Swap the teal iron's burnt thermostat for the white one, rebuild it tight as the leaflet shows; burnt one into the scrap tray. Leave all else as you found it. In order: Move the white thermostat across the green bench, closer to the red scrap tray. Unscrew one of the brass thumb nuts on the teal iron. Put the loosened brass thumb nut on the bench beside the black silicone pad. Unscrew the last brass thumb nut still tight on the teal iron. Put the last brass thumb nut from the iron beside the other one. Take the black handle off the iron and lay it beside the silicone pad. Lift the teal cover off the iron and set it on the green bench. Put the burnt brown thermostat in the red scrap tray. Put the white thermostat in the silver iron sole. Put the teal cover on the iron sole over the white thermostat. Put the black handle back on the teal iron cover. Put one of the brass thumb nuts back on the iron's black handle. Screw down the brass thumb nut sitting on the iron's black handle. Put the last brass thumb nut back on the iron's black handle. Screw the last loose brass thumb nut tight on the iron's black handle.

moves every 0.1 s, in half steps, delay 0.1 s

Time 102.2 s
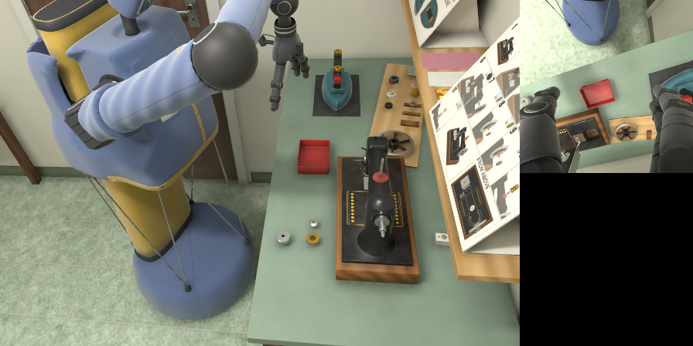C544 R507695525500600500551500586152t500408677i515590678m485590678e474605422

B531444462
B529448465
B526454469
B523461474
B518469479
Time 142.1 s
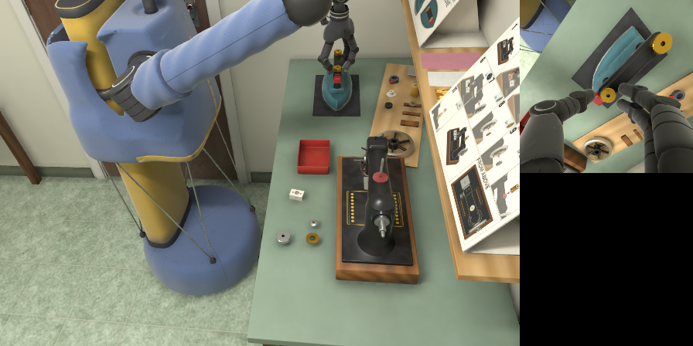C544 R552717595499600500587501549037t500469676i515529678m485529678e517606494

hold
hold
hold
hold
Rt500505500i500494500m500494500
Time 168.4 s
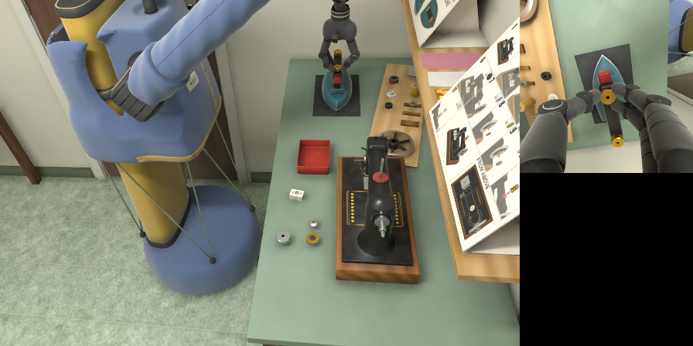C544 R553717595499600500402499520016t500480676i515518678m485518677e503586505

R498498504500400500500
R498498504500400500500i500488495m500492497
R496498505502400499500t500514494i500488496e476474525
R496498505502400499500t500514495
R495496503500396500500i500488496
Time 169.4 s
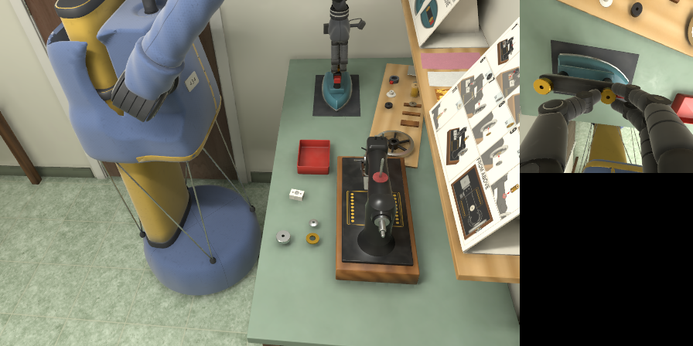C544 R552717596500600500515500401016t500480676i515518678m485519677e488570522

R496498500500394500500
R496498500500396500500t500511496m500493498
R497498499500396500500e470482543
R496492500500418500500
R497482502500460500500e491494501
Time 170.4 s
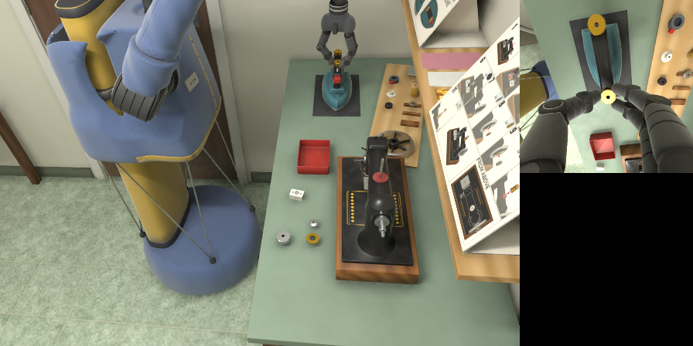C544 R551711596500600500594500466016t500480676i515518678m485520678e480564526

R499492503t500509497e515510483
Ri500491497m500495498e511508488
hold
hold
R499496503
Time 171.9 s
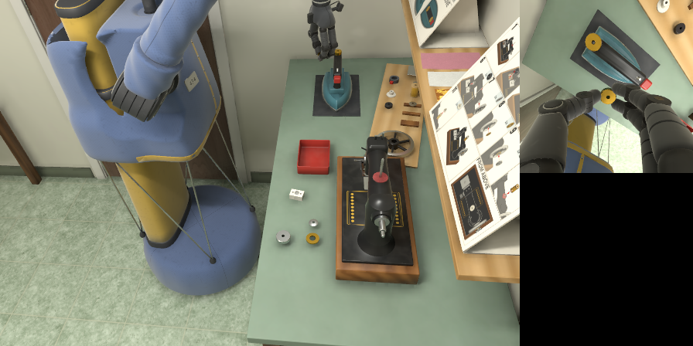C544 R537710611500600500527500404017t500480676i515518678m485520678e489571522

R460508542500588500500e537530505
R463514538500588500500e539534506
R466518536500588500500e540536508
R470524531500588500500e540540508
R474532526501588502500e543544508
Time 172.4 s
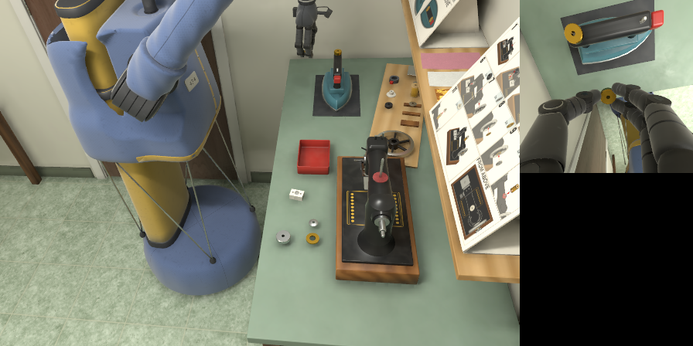C544 R527714621500600500448500415017t500480676i515518678m485520678e499580524

R478538521501588502500
R483542518500588500500
R485546514500588500500
R489550509500588500500e545554507
R493556507500590500500e544558510
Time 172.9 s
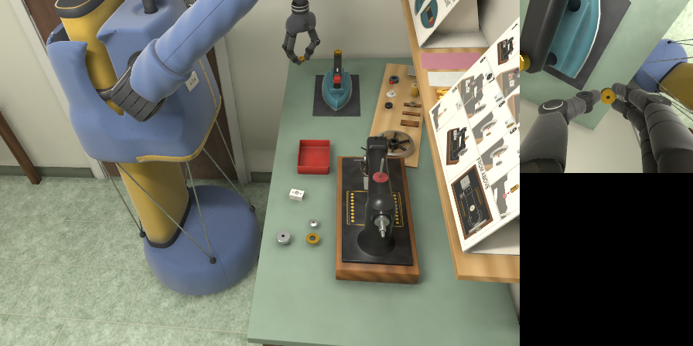C544 R522725625500600500402500480017t500480676i515518678m485520678e511593525

R496562505500590500500e546564509
R498566501500588500500
R498564501500586500500
R496558500499578498500
R496548500499564498500e527550504
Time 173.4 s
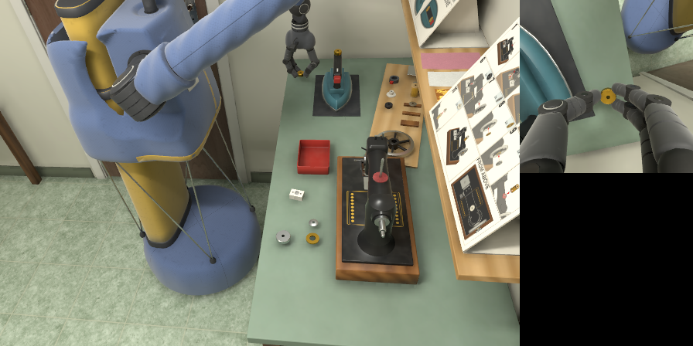C544 R522743626499600500418499558017t500480676i515518678m485520678e523611527

R497534499500548500500e518536503
R498520501500534500500
R498512501500522500500
R498508501500512500500
R498502501500508500500
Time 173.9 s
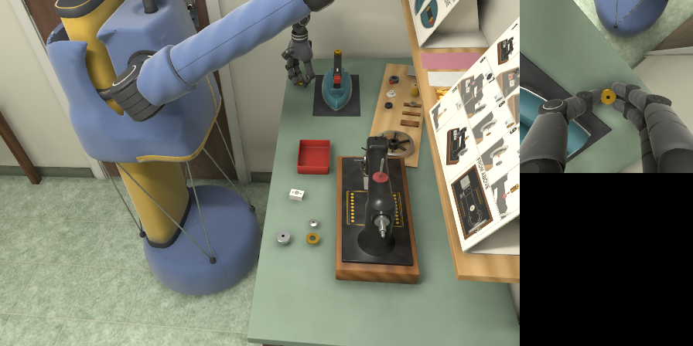C544 R521751626499600500444500583017t500480676i515518678m485520678e526617527

R498500501
R498500501499502498500
R498500501499502498500
Ri500490496
hold
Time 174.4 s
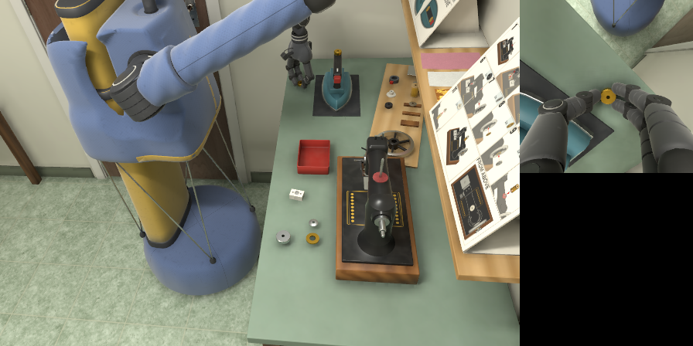C544 R521751626500600500447500585017t500480676i515518678m485520678e526618528

hold
Rt500505498i500495498m500498499
Rt500499500i500500501m500499500
Rt500498500i500501500m500501500
Rt500497500i500503500m500503500
Rt500497500i500505500m500504500
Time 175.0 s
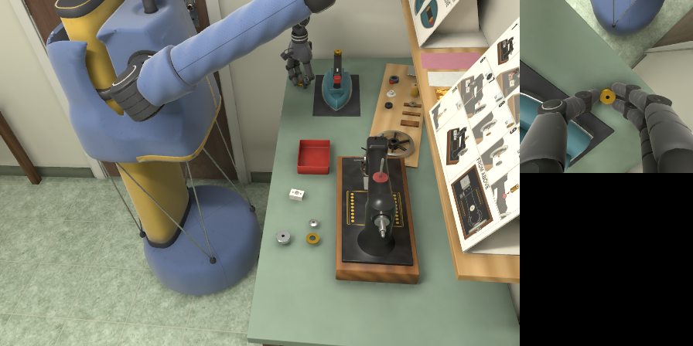C544 R521751626500600500447500585020t500477676i515519678m485521678e526618528

Rt500492500i500511500m500509500
Rt500489500i500513500m500511500
Rt500489500i500513500m500511500
Ri500509500m500508500
Rt500500501m500506501
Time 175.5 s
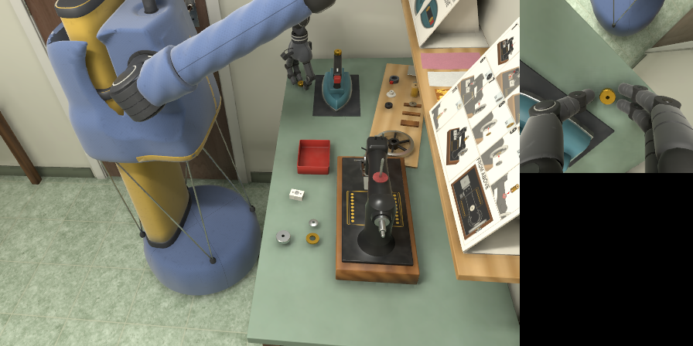C544 R521751626500600500447500585044t500466676i515532677m485532677e526618528

Rt500503501i500503501m500503501
Ri500501501
Ri500497501m500497501
Ri500495500m500496500
R498500501t500509498i500494499m500494499
R500500500t500521493i500484496m500484496
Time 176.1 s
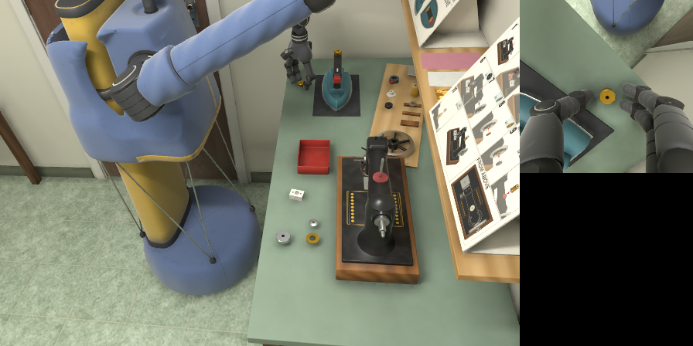C544 R521751626500600500447500585043t500468677i515533678m485533678e526618527

Rt500524490i500482494m500481494
R498496501t500491502i500503501m500503501
R497486502500506500500t500483505i500509503m500509503
R497470502500516500500t500481505i500510503m500510503
R499452503500528500500t500494501i500504501m500504501
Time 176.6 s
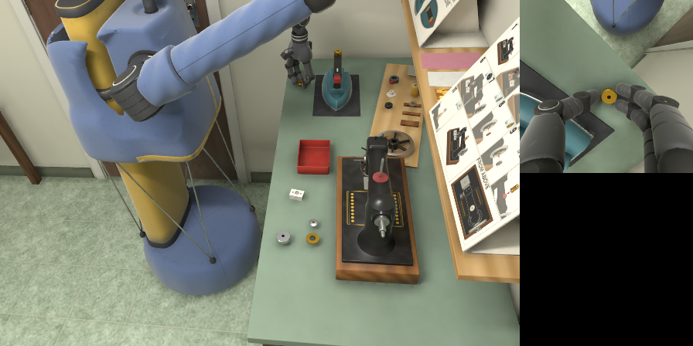C544 R521749626500600500450500587037t500470676i515529678m485529678e526617527

R499436503500538500500t500501500i500501500e487474482
R499418503500550500500i500499500m500499500e483466480
R500402500500560500500e479462478
R508396497498570501500e479464475
R521396496498578501500e479468475
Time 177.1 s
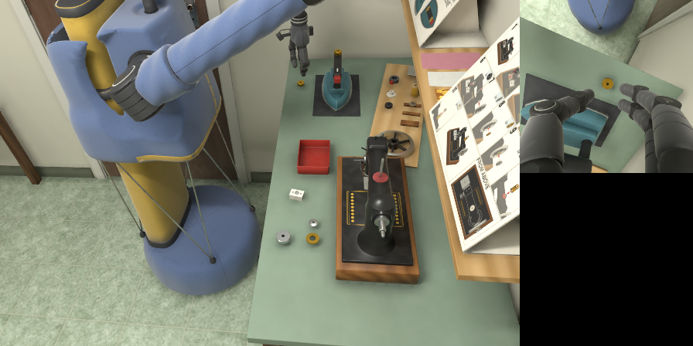C544 R521728626500600500492500600040t500468677i515531678m485531678e521607521

R542408495500584500500e469452484
R566428496500586500500e466450495
R581450496498580501500e468452509
R584472499498568501500e482476513
R574488498500554500500e501500509
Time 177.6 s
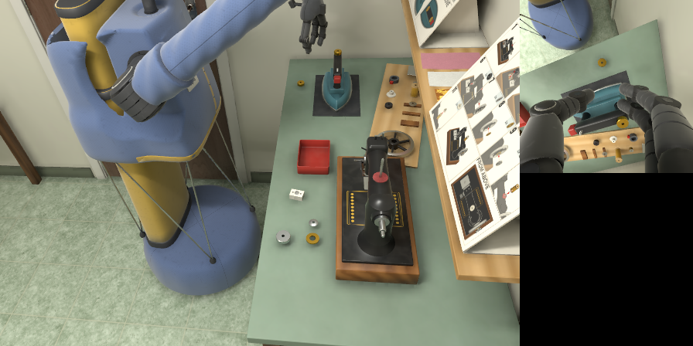C544 R537709624500600500563500578040t500468677i515531678m485531678e513596521

R559498496500538500500
R542500495501526497500
R525500498501518497500
R514498500499510498500
R508498502499506498500
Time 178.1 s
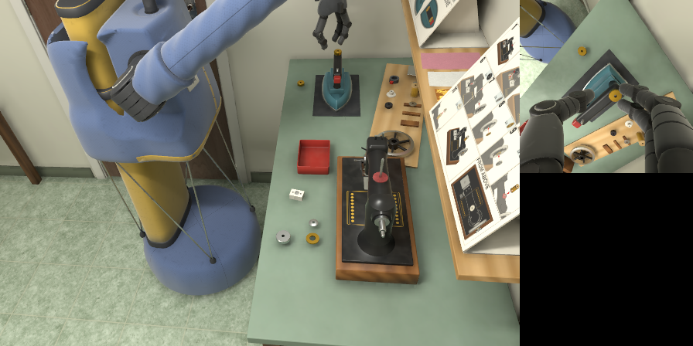C544 R550708623499600500583500556040t500468677i515531678m485531678e515599521

R506498501
R504498500500502500500
R502498499500502500500
hold
hold
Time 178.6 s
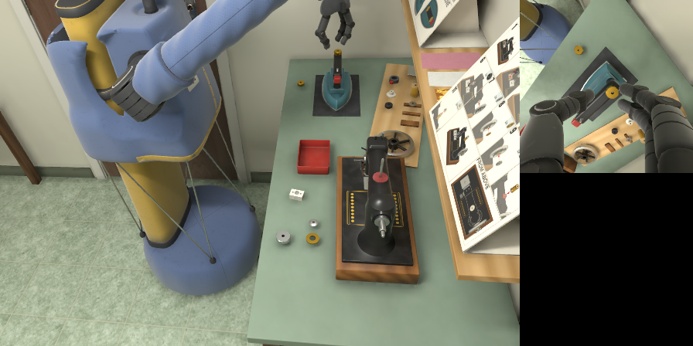C544 R552708623500600500584500554040t500468677i515531678m485531678e515599521

hold
R507502503t500501500i500499500m500499500
R513506501
R513512501
R509514499
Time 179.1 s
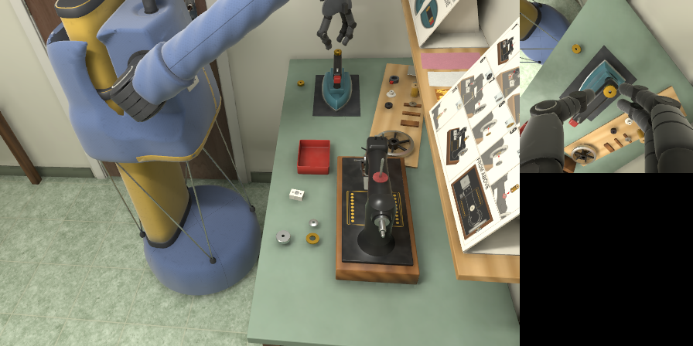C544 R554710623500600500584500554038t500469677i515530678m485530678e516601522

R504516500
R502518499
R500520500
R498520501e507510503
R498516504
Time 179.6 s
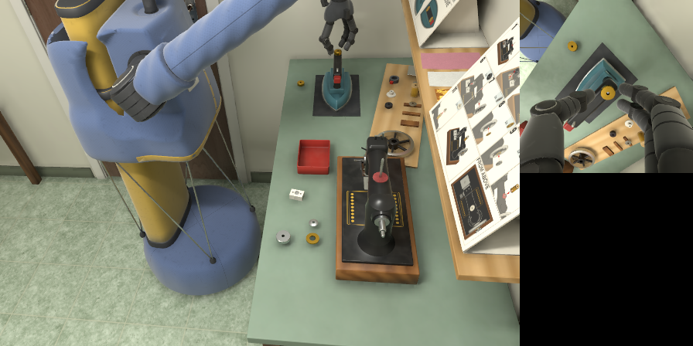C544 R555716623500600500584500554038t500469677i515530678m485530678e518603522

R498508504
R498504501
hold
R498500501
hold
hold
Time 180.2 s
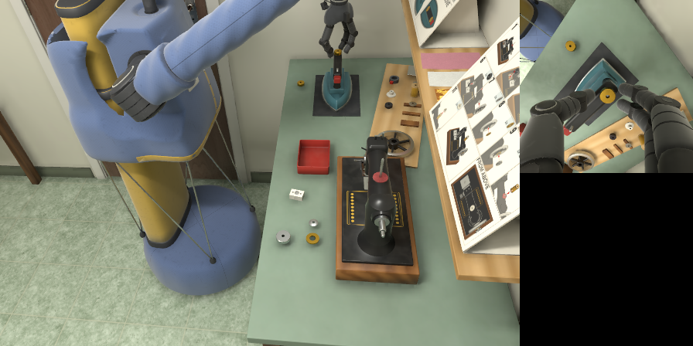C544 R555717623500600500584500554038t500469677i515530678m485530678e519604522

hold
Rt500509500i500491500m500491500
Rt500505499i500496499m500496499
Rt500518494i500486496m500486496
Rt500505500i500495500m500494500
Rt500497501m500497501
Rt500506498i500498499m500497499
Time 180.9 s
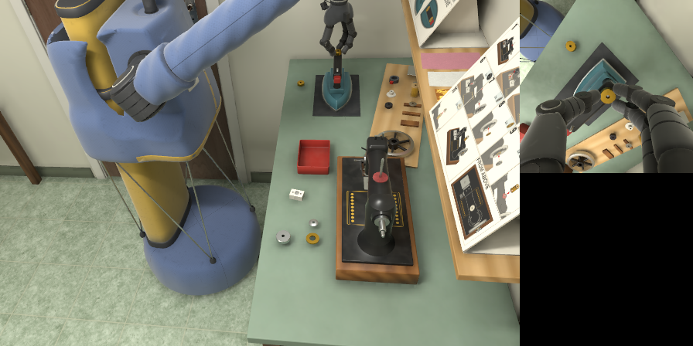C544 R555717623500600500584500554019t500479676i515520677m485520678e519604522

Rt500522490i500485494m500485493
Rt500533483i500476489m500476489
R500498500500478500500t500530485i500479491m500478490
R500498500500438500500i500479491m500477490
R500498500499408498500t500528486i500480492m500478491e479468511
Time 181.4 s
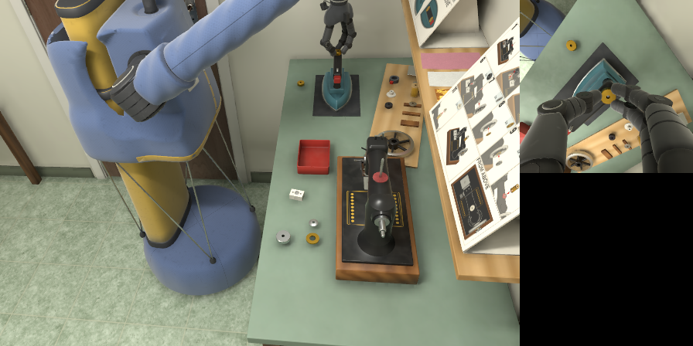C544 R555717623499600500577500564014t500481675i515517676m485518676e518603523

R500498500501400497500t500527487i500481492
R501498502500398500500t500526487e474464514
R501498502500398500500t500526488i500482493m500479492
R502498503500400500500t500525488i500483493e473466522
R502498503500398500500
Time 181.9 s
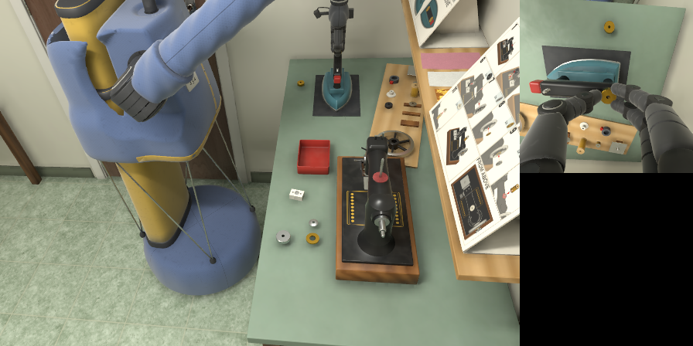C544 R555717622500600500494500600014t500481675i515517676m485519677e510593527

R500498504500394500500t500524489i500484494m500480493e468466525
R500498504502394499500m500481492
R499498506502394499500e468468528
R499498506500394500500t500523490i500485494m500482493
R499500506500394500500
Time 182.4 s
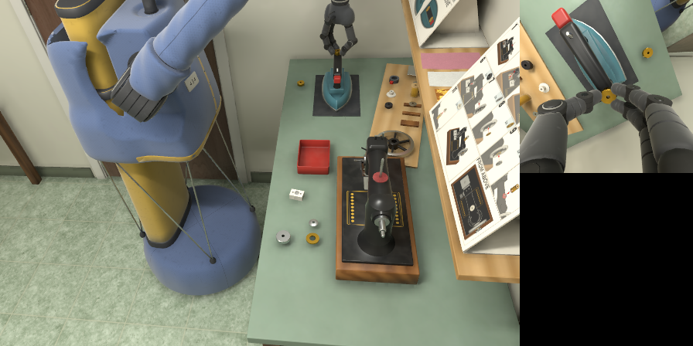C544 R556717623500600500414500551014t500481675i515517676m485518677e501583535

R499500506500392500500t500522490i500486494m500483493e467472538
R497498507500392500500
R497498507500400500500t500521491i500487495
R496500505502408499500e486490519
R496498505502412499500e494496509
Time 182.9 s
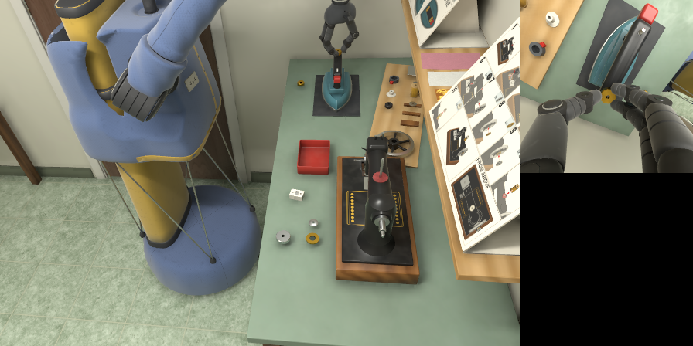C544 R557717623500600499409499458015t500481675i515517676m485518677e493576543

R495498503500414500500e504504500
R495500503500414500500e506504498
R495500503500414500500e505504497
R494498502500416500500e507506496
R494498502500416500500t500520491m500484494e503504498
